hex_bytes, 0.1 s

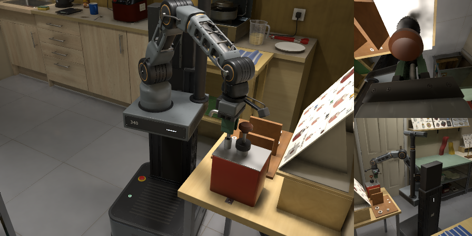R 170 517 819, -2 100 2, -51 0 -86, 20. Base. Camera 748, 1 51 86, 100 -1 0

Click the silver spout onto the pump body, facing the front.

80080081A7FB80E800DA2800800800
